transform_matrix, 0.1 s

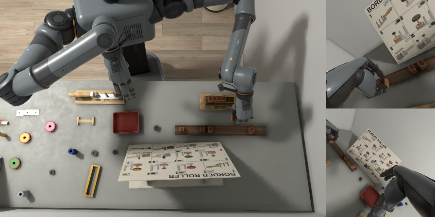R 344 -24 275, 0 0 -100, 100 0 0, 96, tips 17 -13 122, 29 106 123, 6 107 125, -18 107 121. L 551 387 99, 1 0 -100, -100 2 -1, 5, tips 15 -31 124, 25 -61 125, 6 -45 64, -13 -42 57. Base. Camera 696 31 1107, -25 6 -97, 25 97 -1
right matrix: 0.000 1.000 0.000 0.344 1.000 0.000 0.000 -0.024 0.000 0.000 -1.000 0.275; gripper: 0.096; thumb: 0.017 -0.013 0.122; index: 0.029 0.106 0.123; middle: 0.006 0.107 0.125; ring: -0.018 0.107 0.121
left matrix: -0.018 -1.000 0.008 0.551 -1.000 0.018 -0.002 0.387 0.002 -0.008 -1.000 0.099; gripper: 0.005; thumb: 0.015 -0.031 0.124; index: 0.025 -0.061 0.125; middle: 0.006 -0.045 0.064; ring: -0.013 -0.042 0.057
base: 0.000 0.000 0.000

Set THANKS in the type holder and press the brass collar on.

right matrix: 0.000 1.000 0.000 0.345 1.000 0.000 0.000 -0.025 0.000 0.000 -1.000 0.275
left matrix: -0.017 -1.000 0.007 0.535 -1.000 0.017 -0.003 0.389 0.003 -0.007 -1.000 0.104; gripper: 0.000; thumb: 0.020 -0.044 0.120; index: 0.024 -0.048 0.121; ring: -0.013 -0.043 0.056
